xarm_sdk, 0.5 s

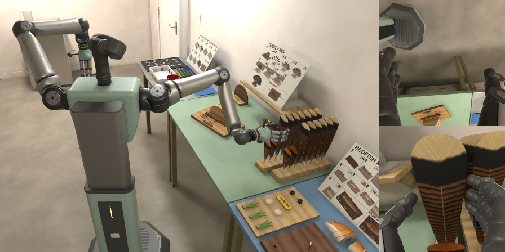R 106 -870 246, 34 -94 -2, -94 -34 0, 74, tips 0 -47 145, 23 44 147, 0 44 147, -23 44 147. L 479 199 405, 0 0 -100, 99 16 0, 126, tips 0 76 145, 23 -74 147, 0 -74 147, -23 -74 147. Base. Camera -1206 -347 1120, 84 -3 -54, -2 -100 1
right.set_servo_cartesian([106.3, -869.6, 245.8, -179.6, -88.7, -70.6])
right.set_gripper_position(499)
right.move_thumb(0.0, -47.3, 145.1)
right.move_index(23.0, 44.4, 146.7)
right.move_middle(0.0, 44.4, 146.7)
right.move_ring(-23.0, 44.5, 146.7)
left.set_servo_cartesian([478.8, 199.5, 404.5, -179.7, 0.1, 99.1])
left.set_gripper_position(850)
left.move_thumb(0.0, 75.8, 144.9)
left.move_index(23.0, -74.1, 146.5)
left.move_middle(0.0, -74.1, 146.5)
left.move_ring(-23.0, -74.1, 146.5)
base.move(0.0, 0.0, 0.0)

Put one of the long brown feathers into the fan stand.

right.set_servo_cartesian([105.9, -869.5, 246.0, -180.3, -88.7, -69.9])
right.set_gripper_position(407)
right.move_thumb(0.0, -41.2, 145.1)
right.move_index(23.0, 35.4, 146.7)
right.move_middle(0.0, 35.4, 146.7)
right.move_ring(-23.0, 35.4, 146.7)
left.set_servo_cartesian([478.6, 199.5, 404.6, -179.7, 0.2, 99.1])
base.move(0.2, -0.1, 0.0)
